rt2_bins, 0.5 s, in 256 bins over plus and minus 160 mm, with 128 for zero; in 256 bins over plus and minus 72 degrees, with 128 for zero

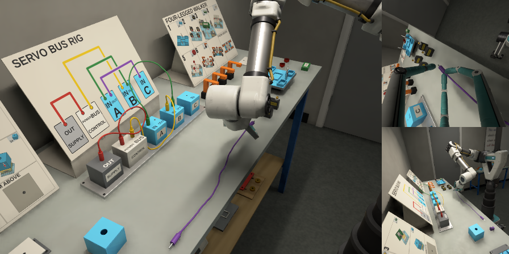R 428 -113 53, -2 -73 -68, 12 67 -73, 21, tips 0 -36 199, 7 1 194, -7 0 194. Base. Camera 214 673 610, 39 -72 -57, -88 -47 -1

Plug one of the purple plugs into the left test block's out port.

0 171 155 168 164 89 106 223 128 128 128 128 128 128 128 128 128 128 128 128
